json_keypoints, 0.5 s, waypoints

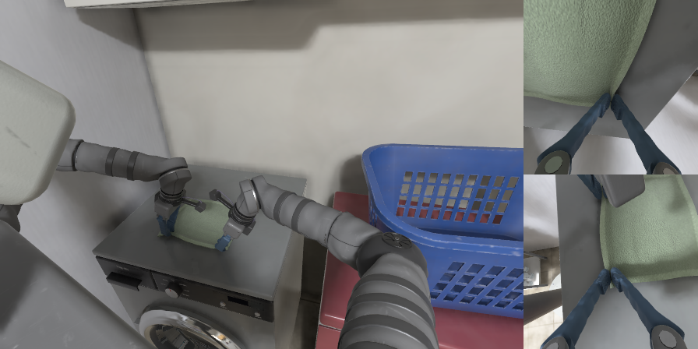R 472 216 21, -10 49 -87, 97 23 2, 2. L 433 414 21, -8 33 -94, -97 -23 0, 2. Camera 73 -205 620, 71 46 -53, 52 -85 -5
{"right": {"points": [484.0, 157.3, 125.0, 461.2, 213.1, 20.7, 482.7, 218.3, 21.1]}, "left": {"points": [443.0, 374.3, 133.7, 422.3, 411.4, 20.9, 444.2, 416.6, 20.8]}}

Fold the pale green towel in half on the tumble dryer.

{"right": {"points": [539.4, 169.8, 183.3, 531.0, 229.1, 78.8, 551.5, 234.1, 82.1]}, "left": {"points": [511.0, 390.3, 192.0, 490.5, 427.7, 79.3, 511.7, 432.8, 79.3]}}
